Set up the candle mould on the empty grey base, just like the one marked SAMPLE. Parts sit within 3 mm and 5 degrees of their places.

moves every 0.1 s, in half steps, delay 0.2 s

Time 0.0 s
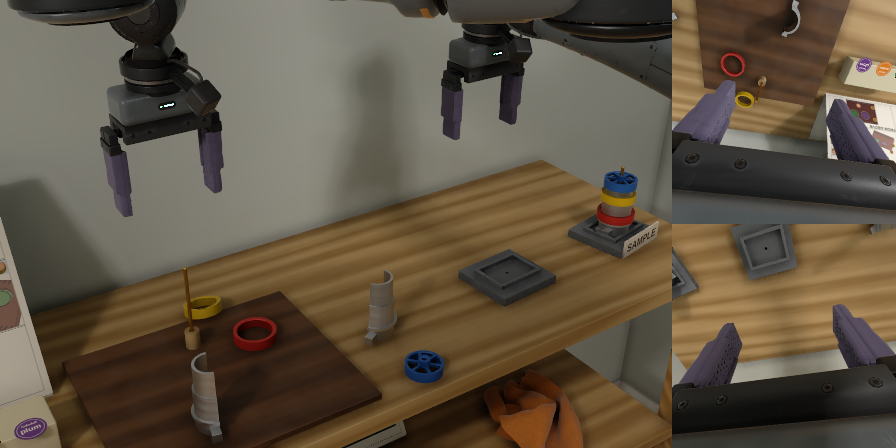C529 R553622545500600500415500448094e608583475 L455609467500600500415500448094e460527396

hold
B504498498
B515494493
B528488487
B540482481
B547478477
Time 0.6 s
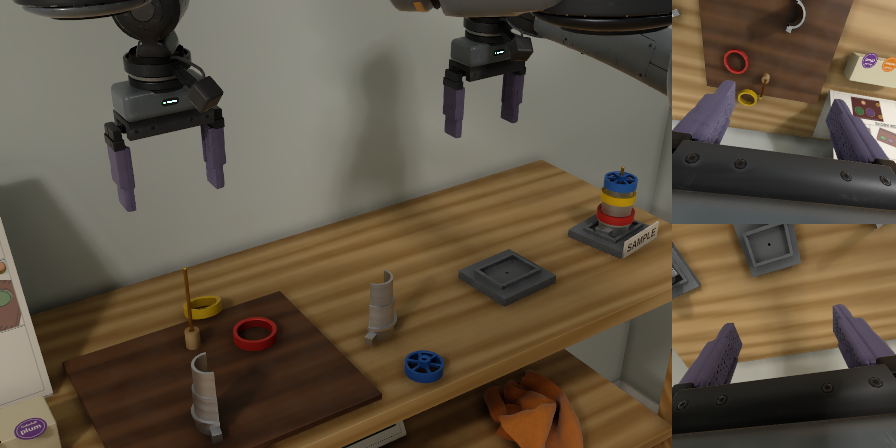C529 R554622549500600500414500449094e609583478 L455610473500600500414500449094e460527400

B551477476
B549478477
B544480479
B534484483
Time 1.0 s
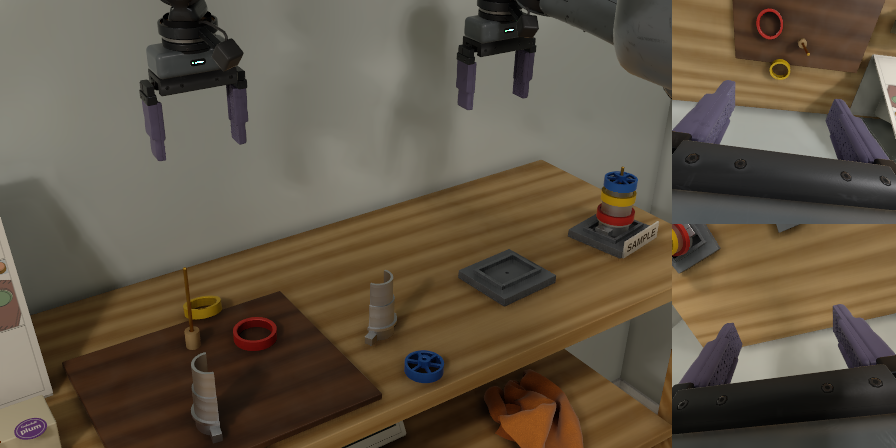C529 R563622575500600500410500455094e612583498 L459609506500600500411500455094e458527431

B521491490
hold
hold
hold
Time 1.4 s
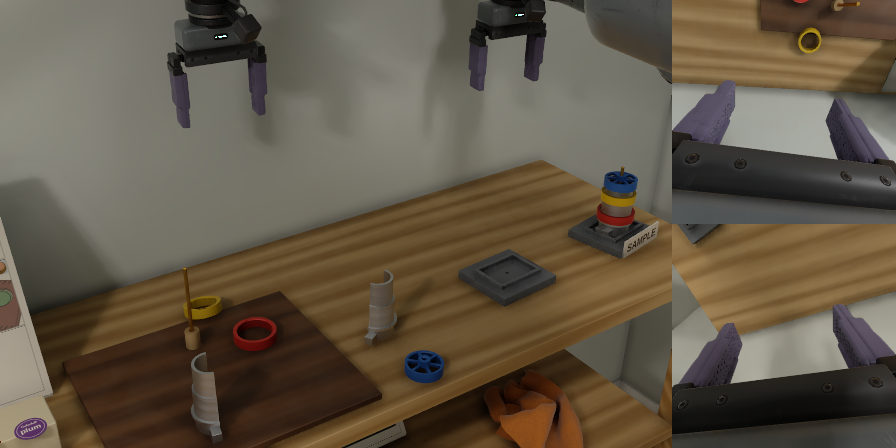C529 R570622591500600500409500459094e616583514 L463609527500600500409500459094e459527456

hold
hold
hold
L499514476e489494479
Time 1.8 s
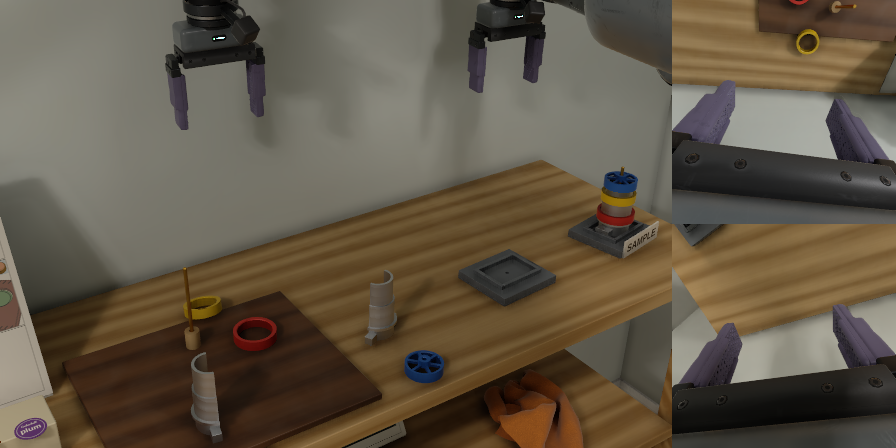C529 R569622590500600500409500459094e615583514 L462609525500600500409500459094e458527455

L499528448500502500460e478486457
L497540424500502500460e472484438
L500548412500502500460e473498425
L501552404e476512418
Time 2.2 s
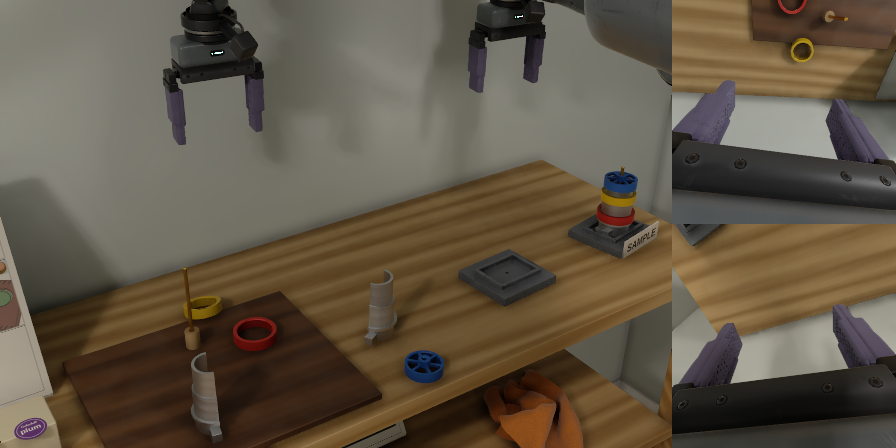C529 R569622590500600500409500459094e615583514 L462614518500600500408500460094e456525450

L499554403e480516417
L498552405501502498460e485516417
L498550405501502498460
L498550405500502500500
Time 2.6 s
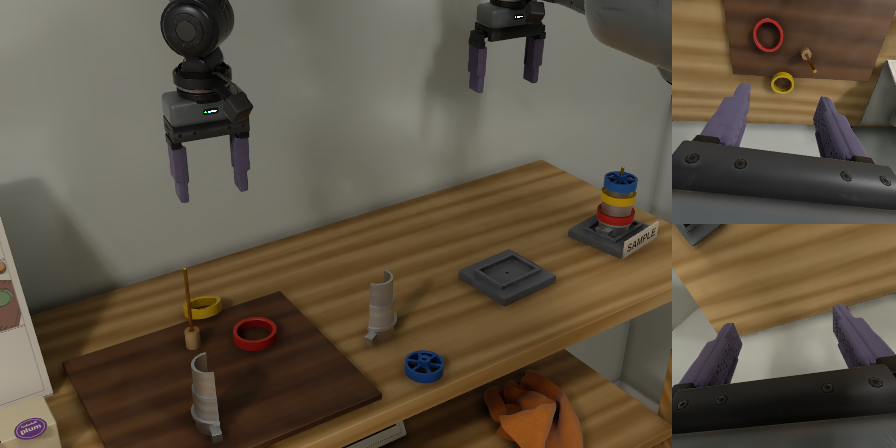C529 R569622590500600500409500459094e615582514 L461625497500600500408500461059e451526433

L498552405
L498552405500502500500
L498552405500502500500
L497554407500502500500
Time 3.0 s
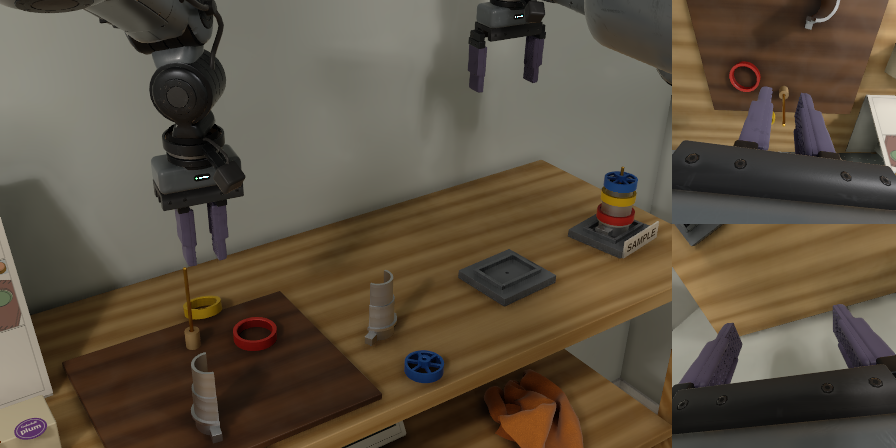C529 R569622590500600500409500459094e615583514 L461637476500600500407500462026e449529416

L499554414500502500500
L499546435
L499538459
L499520480
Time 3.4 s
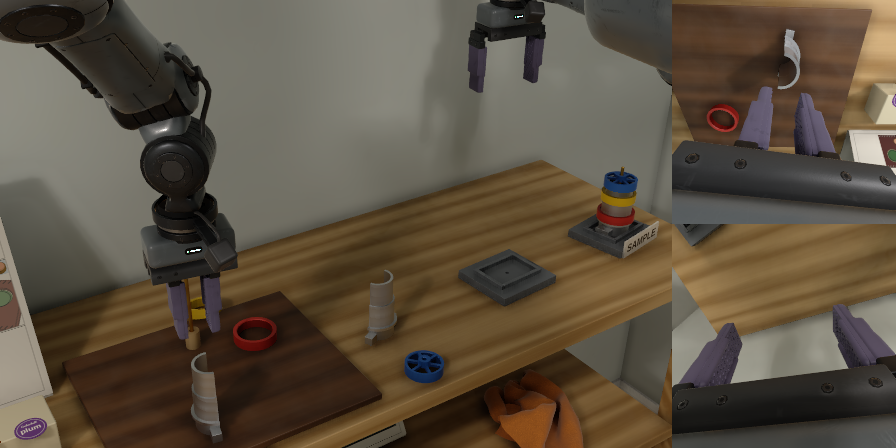C529 R569622590500600500409500459094e615583514 L460648456500600500407500463026e450530402

hold
hold
L499500502
L499504502
L499518504500502500500
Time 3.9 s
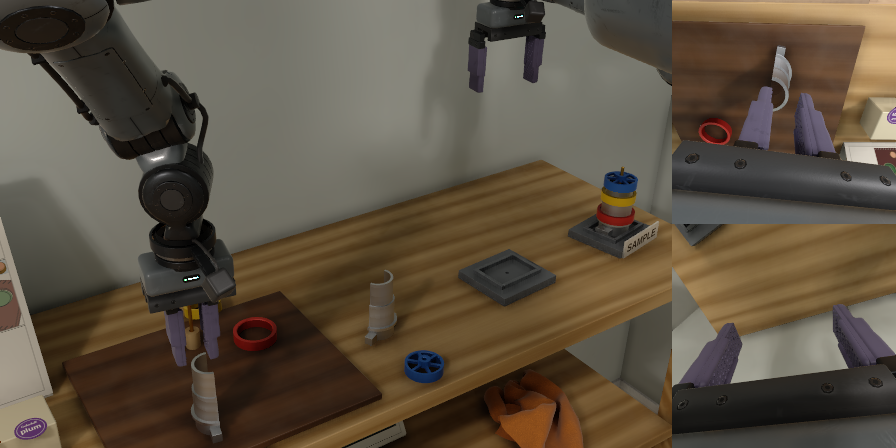C529 R569622590500600500409500459094e615583514 L460652452500600500407500464026e451531399

L497532507500504500500
L498538506
L499534502
L500520500
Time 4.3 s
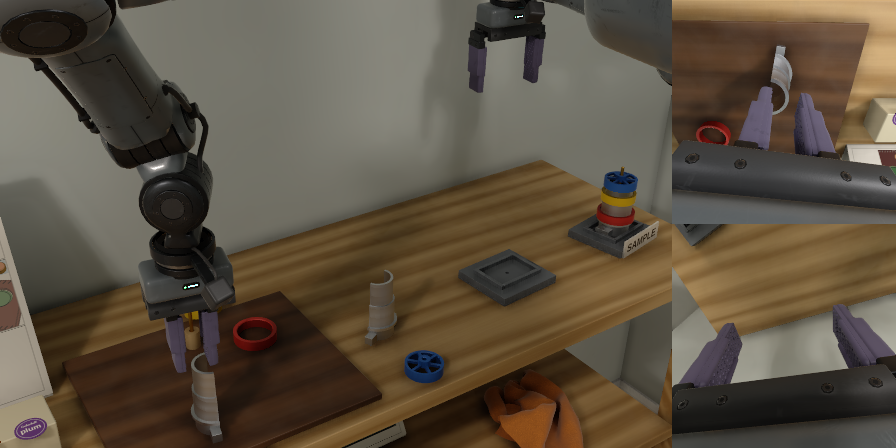C529 R569622590500600500409500459094e615583514 L460656453500600500406500465026e451533402

hold
hold
L500500500500500500483
hold
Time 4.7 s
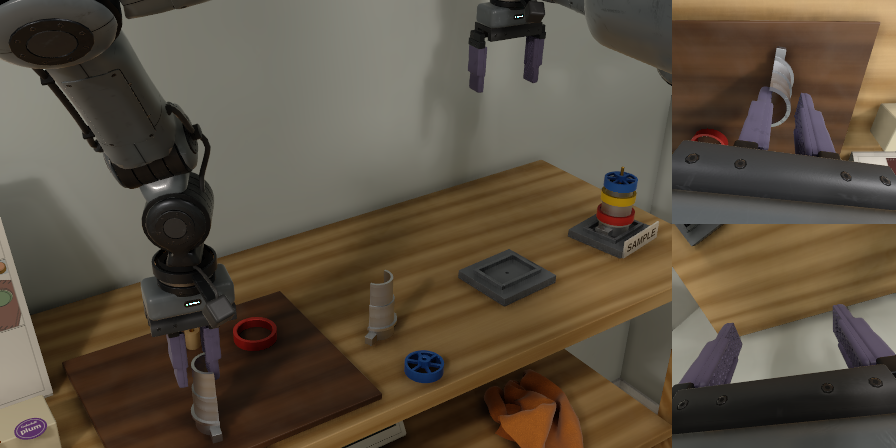C529 R569622590500600500409500459094e615583514 L460661453500600500406500465026e451535405

hold
hold
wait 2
L500496500500500500490
L500484500
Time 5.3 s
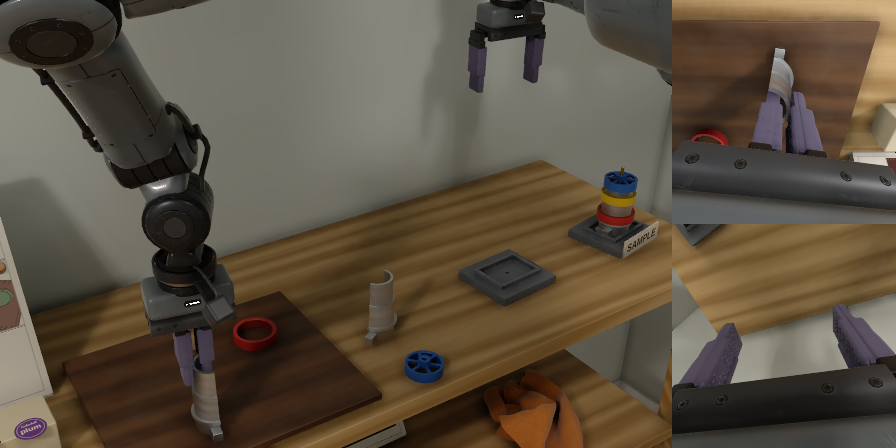C529 R569622590500600500409500459094e615583514 L460661453500600500406500465010e451535405

L500470500
L498464499
L498470499
L502484501
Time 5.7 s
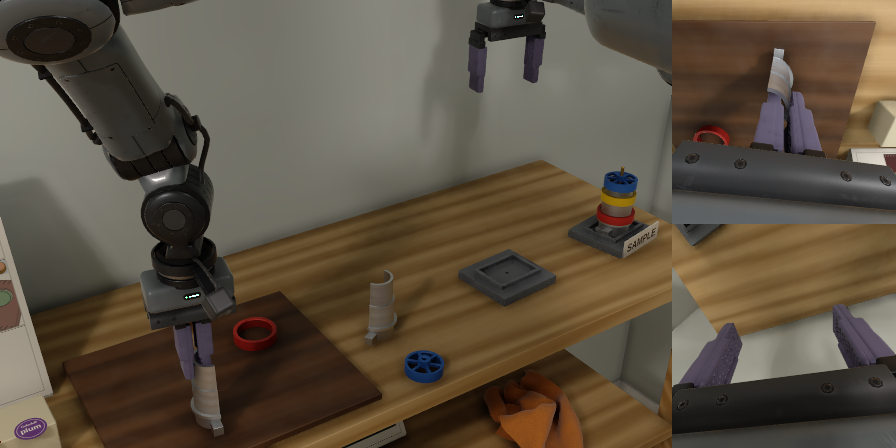C529 R569622590500600500409500459094e615583514 L460657453500600500406500465009e451534403

hold
L500498500
hold
L500500500
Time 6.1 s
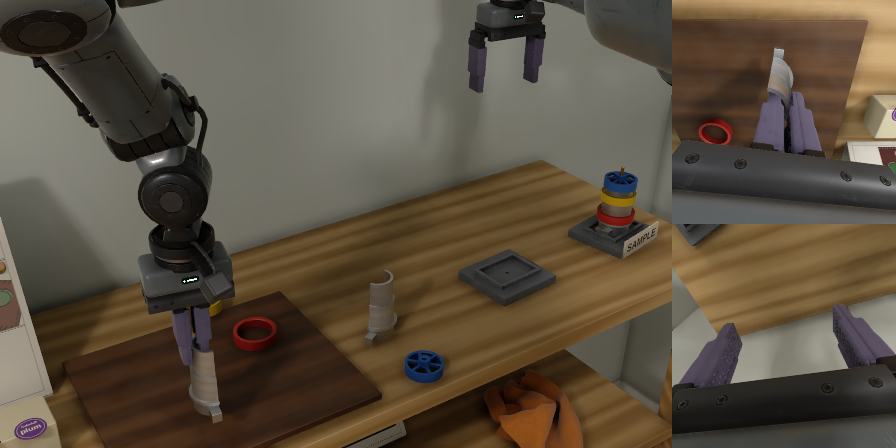C529 R569622590500600500409500459094e615583514 L460653453500600500406500465009e451532401

hold
hold
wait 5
L501472503
L506442507500502500500
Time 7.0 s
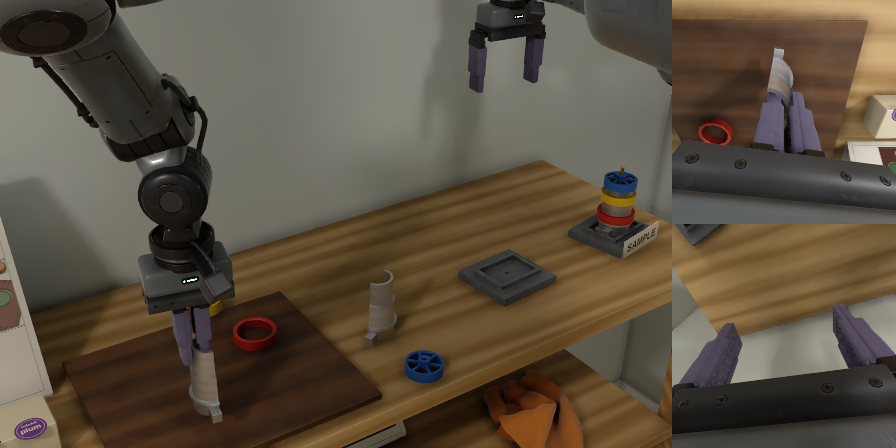C529 R569622590500600500409500459094e615583514 L460653453500600500406500465009e451532400

L521426519500508500500
L541424533500514500500
L560444549497522501500e491498539
L573472560497528501500e488506577
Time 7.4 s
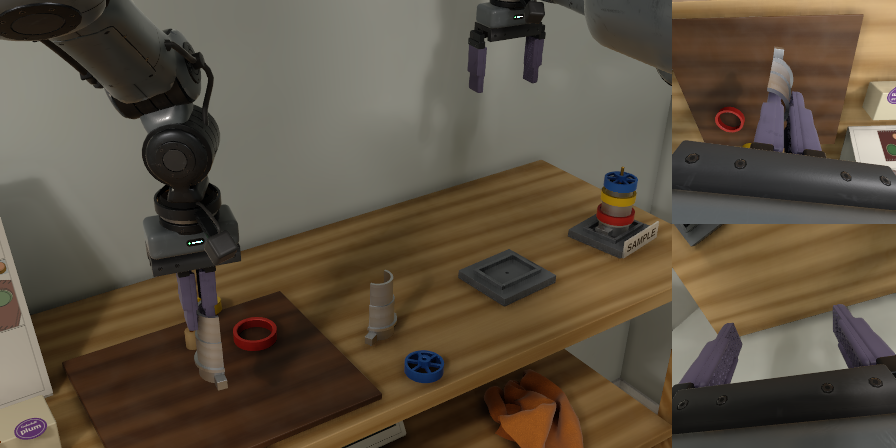C529 R569622590500600500409500459094e615583514 L463641456500600500405500469009e451529397

L581490568498530499500e491516595
L581498568498530499500
L581502568499530502500
L583500568499530502500
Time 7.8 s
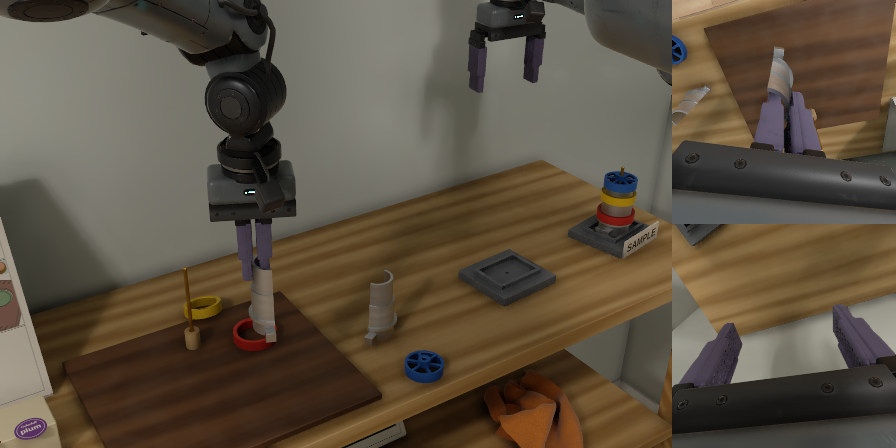C529 R569622590500600500409500459094e615583514 L480635469499600499401499490009e449530411

L581500568500530500500
L581500568500530500500e529514610
L581500568498530499500
L583500568497530501500e547500617
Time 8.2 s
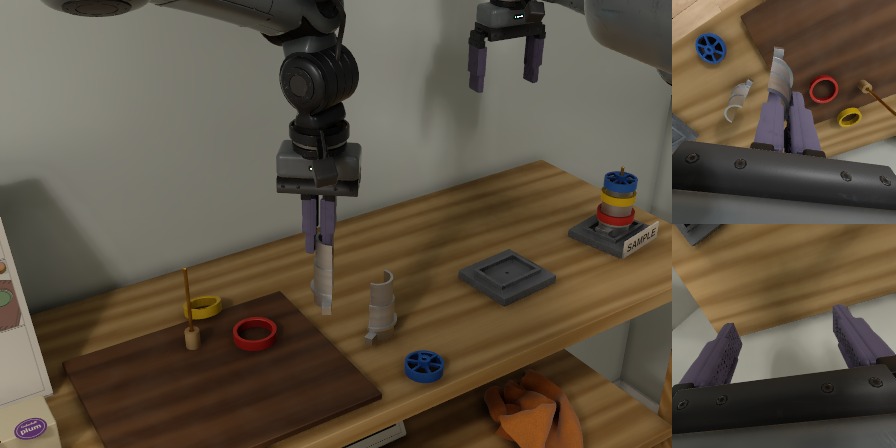C529 R569622590500600500409500459094e615583514 L498635484498600499401498513009e452535434

L584502566497530501500e555492613
L580500569500530500500e562496601
L581500568500530500500e569492595
L582500566500530500500e577482594
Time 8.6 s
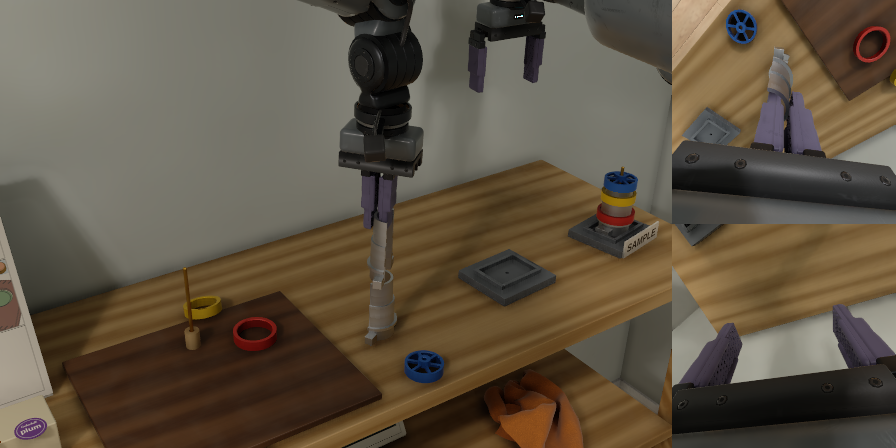C529 R569622590500600500409500459094e615583514 L516635499497600498407498536009e463536460

L581500568498530499500
L581498568498530499500
L582500566497530501500
L581500568499530502500
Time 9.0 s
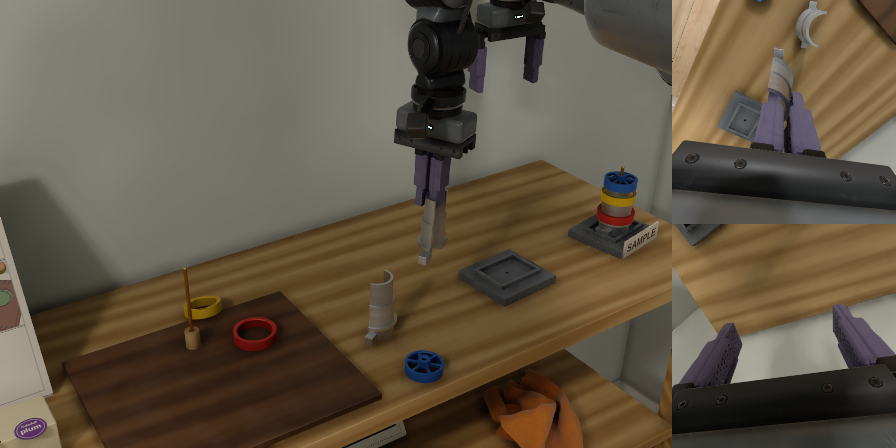C529 R569622590500600500409500459094e615583514 L535636514496600497418499557009e479534480

L581502568500530500500e598496553
L580506565498530499500
L574524563498528499500
L566546556500524500500
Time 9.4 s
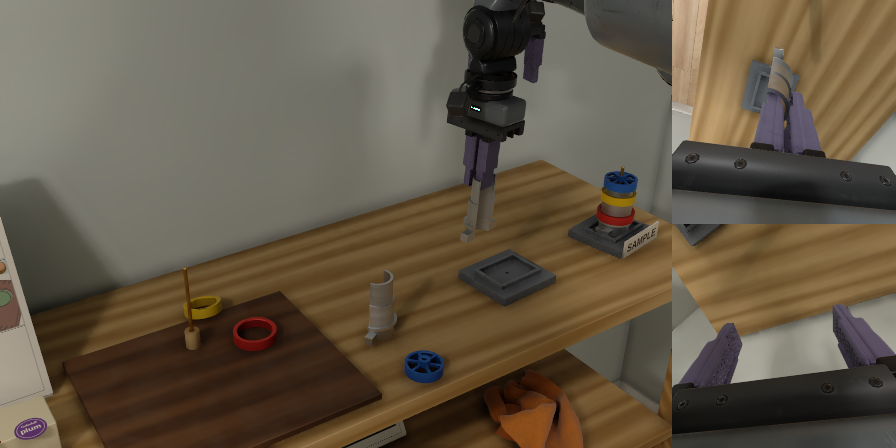C529 R569622590500600500409500459094e615583514 L553636529495600497433499574009e500534493

L548568538500516500500
L524580520500508500500
L508570507502504501500
L499548502
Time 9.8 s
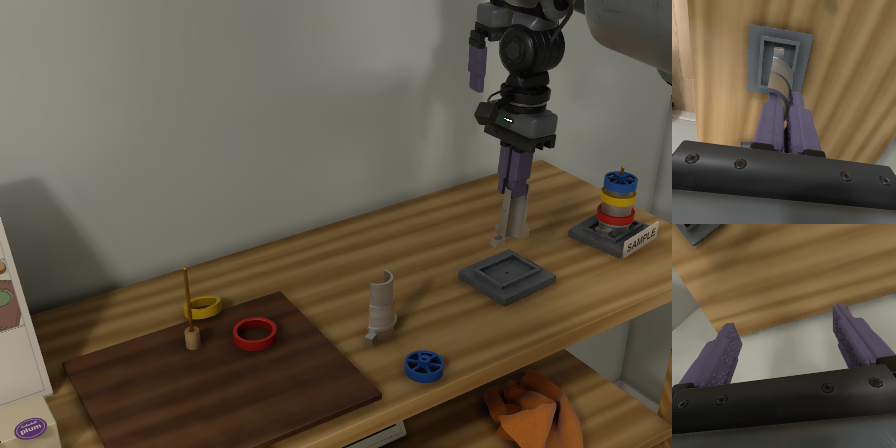C529 R569622590500600500409500459094e615583514 L566648539495600496445501584009e523540498

L498524499
hold
L498500499
hold
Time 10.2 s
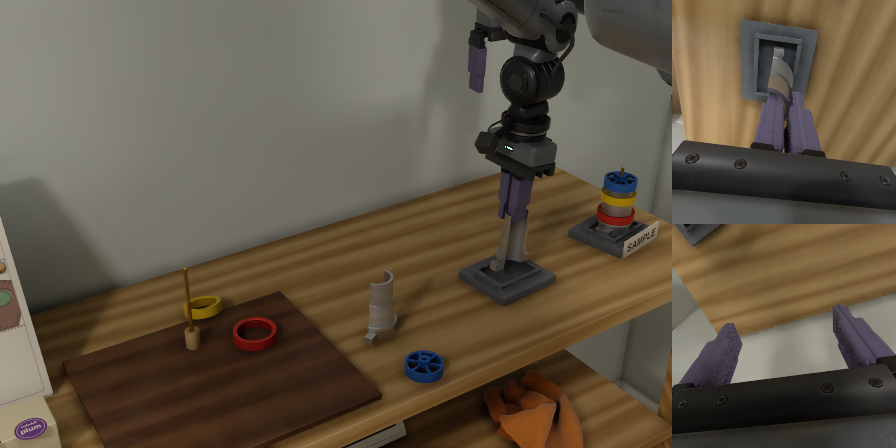C529 R569622590500600500409500459094e615583514 L567657540494600497447500584009e529547496

hold
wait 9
L494500500
L489500500
hold
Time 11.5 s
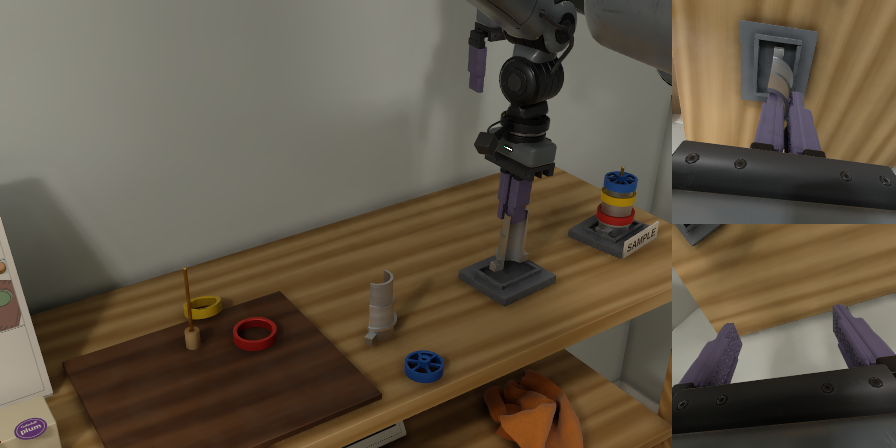C529 R569622590500600500409500459094e615583514 L566657540494600497446500584009e529548496

hold
hold
hold
hold
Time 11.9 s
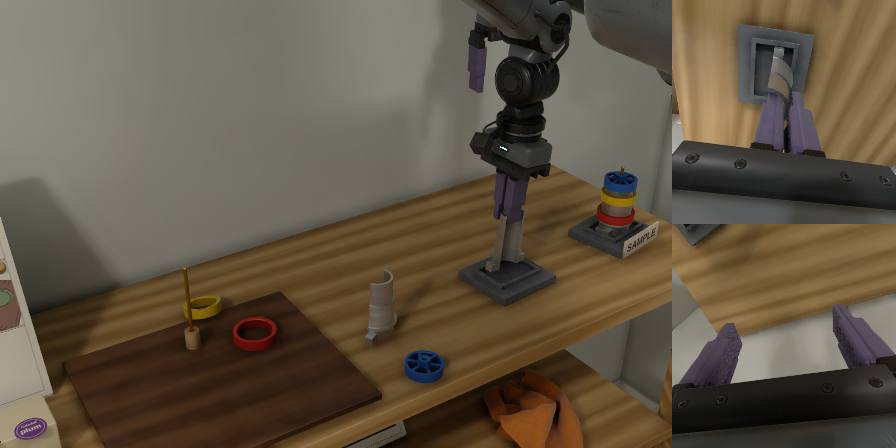C529 R569622590500600500409500459094e615583514 L565657540494600497446500584009e528547496

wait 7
L498504499
L498506499
L502506501
L503506503
L501506503501500498500
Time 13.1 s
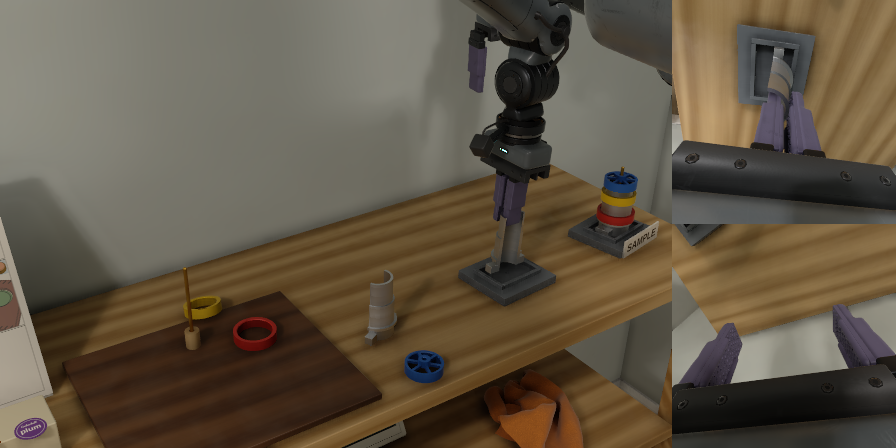C529 R569622590500600500409500459094e615583514 L565658540494600497446500584009e528548496

L497504501501500496500
L496504500504500495500
L496504500505500493500
L496504500505500493500
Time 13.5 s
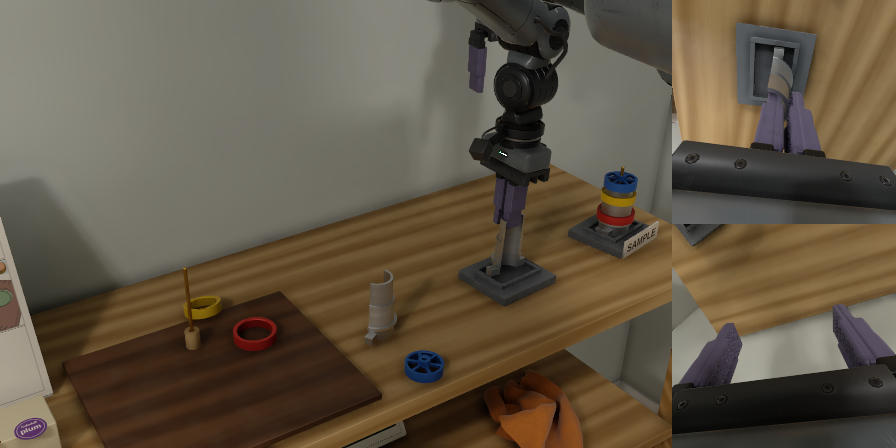C529 R569622590500600500409500459094e615583514 L565659540496600497446500584009e528549495

L498502499
hold
hold
hold
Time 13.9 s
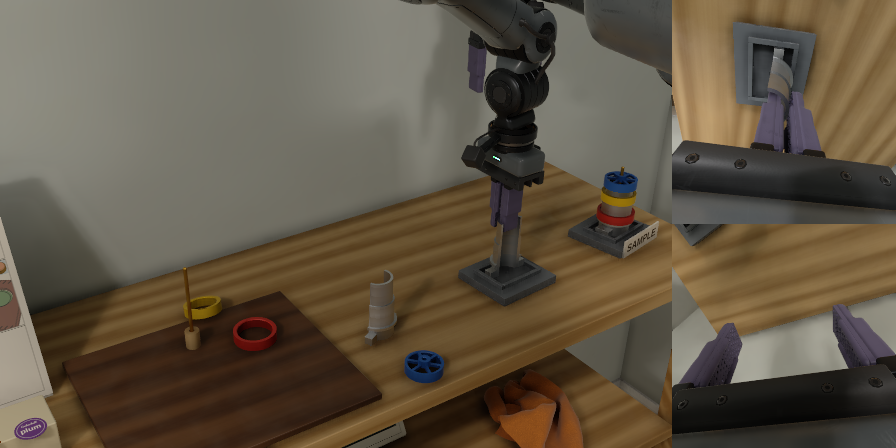C529 R569622590500600500409500459094e615583514 L564660540500600500446500584009e523549495

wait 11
L500500500500500500514
L500500500500500500510
hold
hold
hold
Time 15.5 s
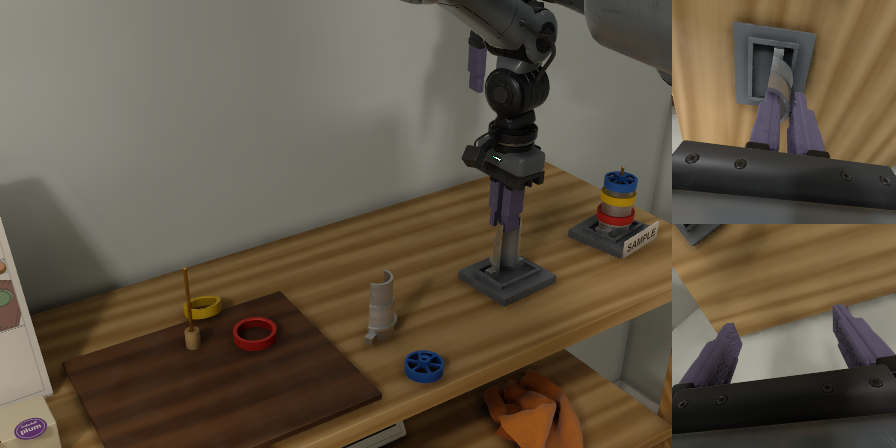C529 R569622590500600500409500459094e615583514 L564660540500600500446500584021e523549495

hold
hold
L500480500
L498456499
L475454482500494500500
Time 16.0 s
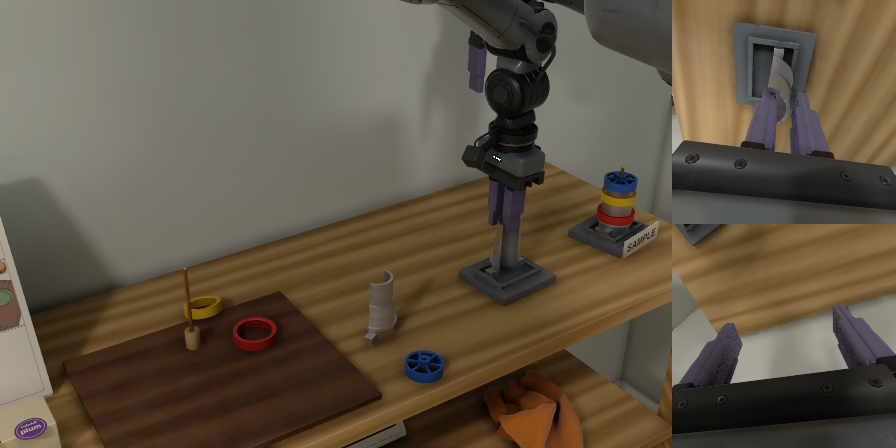C529 R569622590500600500409500459094e615583514 L564659540500600500446500584019e523549495

L448466456500486500507
L430482441500480500500
L426494437500478500500e404490465
L423502432498478499500
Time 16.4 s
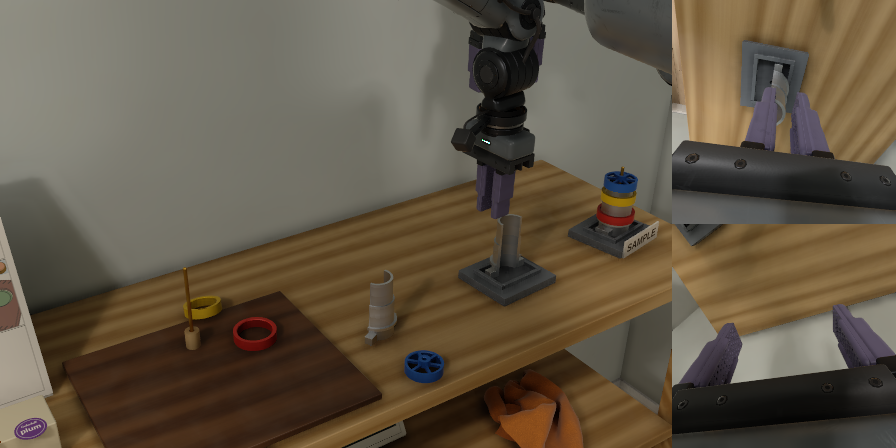C529 R569622590500600500409500459094e615583514 L556650534499600501441499580019e511544494

L423504434498478499500
L424506435500478500500
L424506435500478500500
L424508435498478499500e429494440
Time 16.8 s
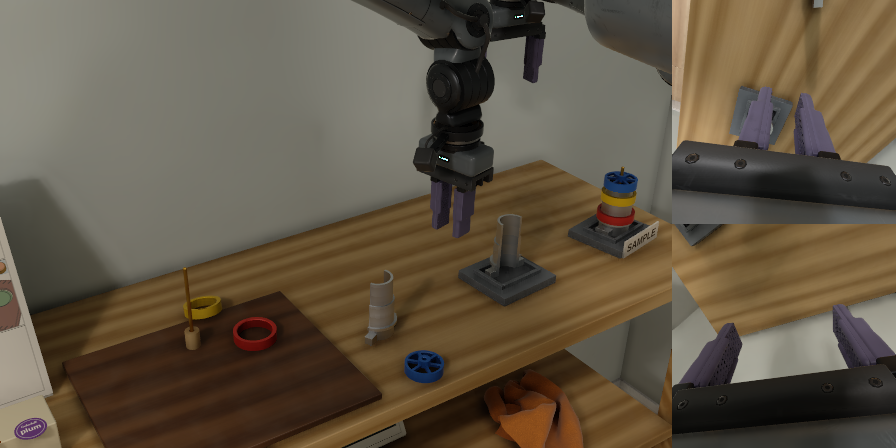C529 R569622590500600500409500459094e615583514 L539651519500600500428499569026e490543485

L426510437498480499500e434492438
L441514452500484500500e451498449
L462518464500488500500
L483512483
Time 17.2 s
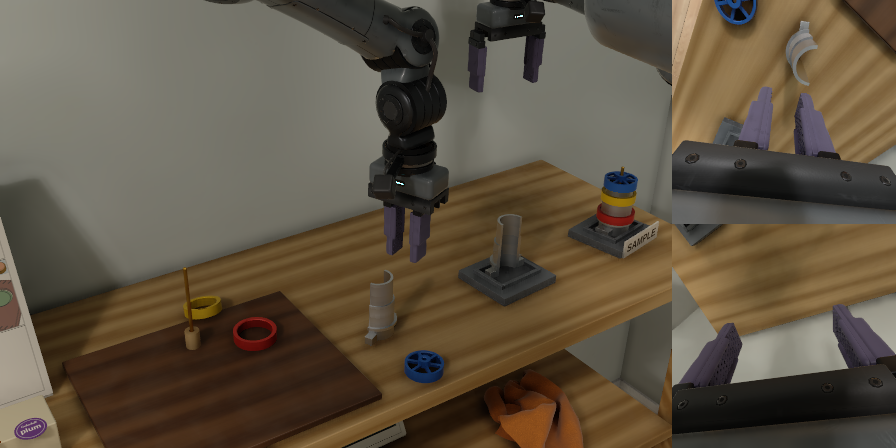C529 R569622590500600500409500459094e615583514 L523653505500600500417500556026e474542472

L491506495
hold
hold
L498516499500496500500
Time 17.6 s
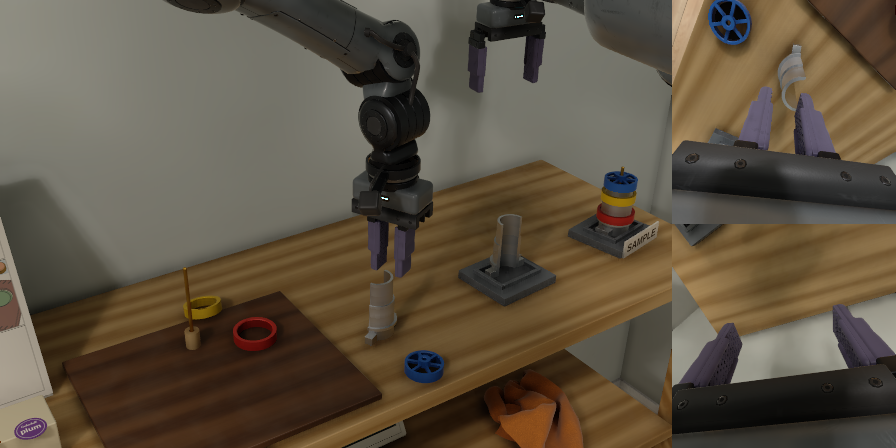C529 R569622590500600500409500459094e615583514 L519655502500600500415500553026e469543466

L496534500500494500500
L498540499
L499534502
L500520500
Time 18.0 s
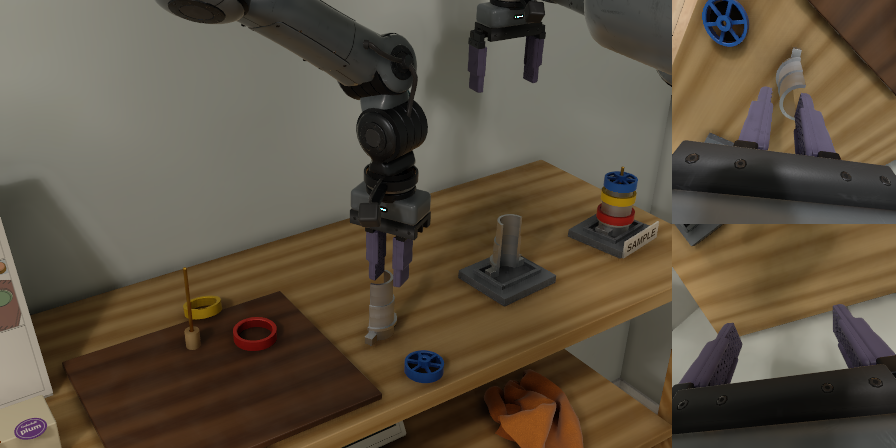C529 R569622590500600500409500459094e615583514 L518660502500600500414500551026e470546466

hold
hold
L500500500500500500483
hold
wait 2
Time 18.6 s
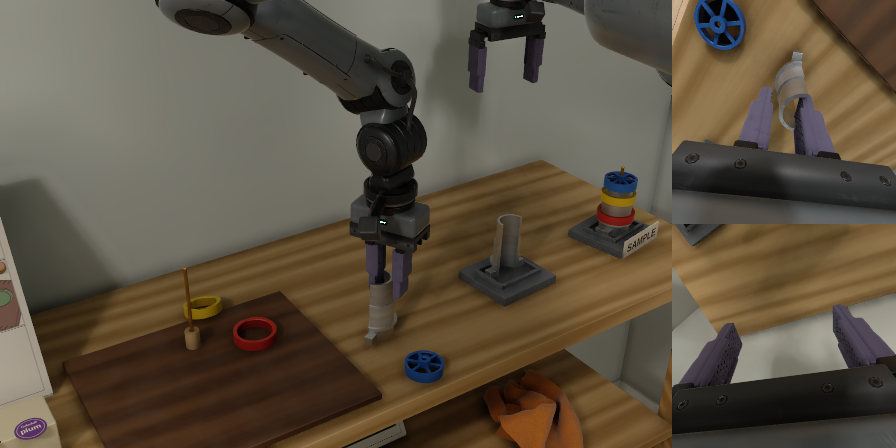C529 R569622590500600500409500459094e615583514 L518663502500600500414500551026e471548466

hold
hold
L500498500500500500490
L500484500
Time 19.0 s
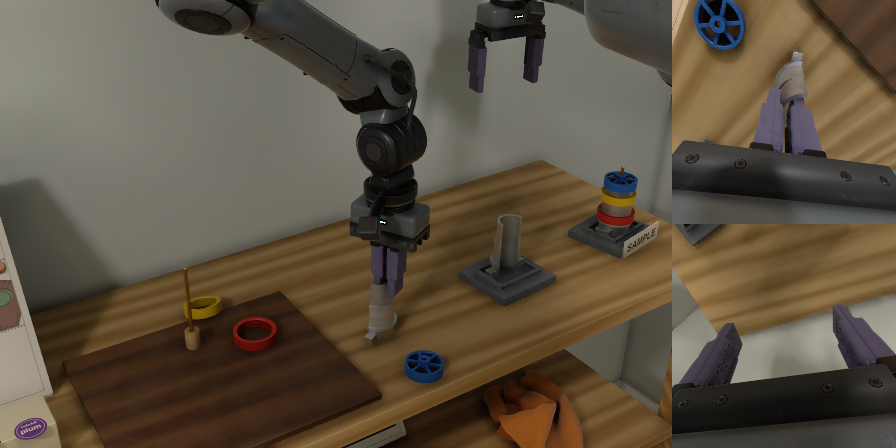C529 R569622590500600500409500459094e615583514 L518663502500600500414500551010e471548466

L500468500
L497464501
L499470502e493478502
L500484500
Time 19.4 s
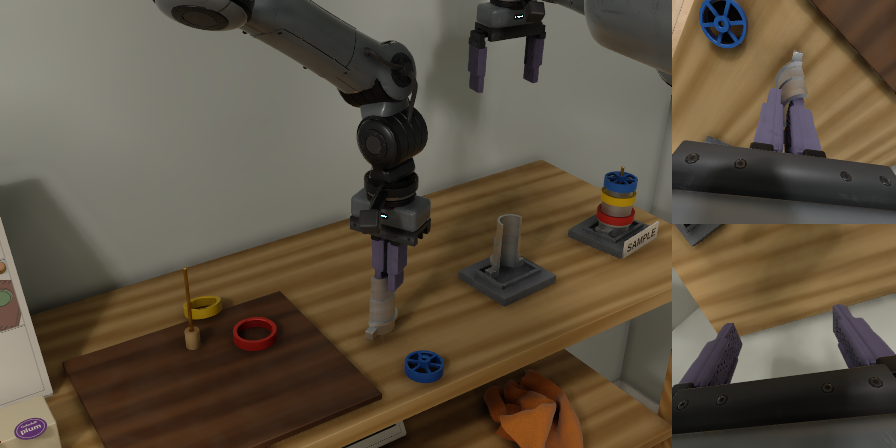C529 R569622590500600500409500459094e615583514 L518660502500600500414500551009e470547466

hold
hold
hold
hold
